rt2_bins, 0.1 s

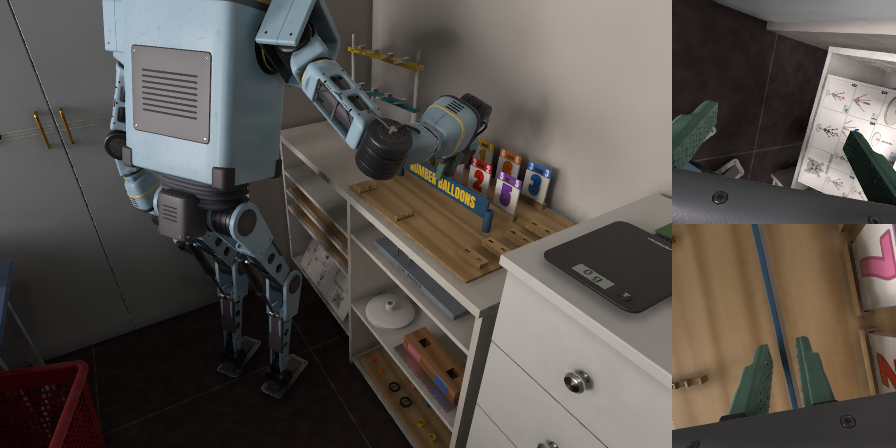R 226 -571 875, 20 28 -94, 83 -56 1, 22. L 132 298 441, 55 -22 -80, 66 -48 58, 110. Base. Camera -882 -819 1435, 74 39 -55, 45 -89 -3

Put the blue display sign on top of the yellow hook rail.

0 128 128 125 128 128 128 204 128 128 128 128 128 128 0 128 128 128
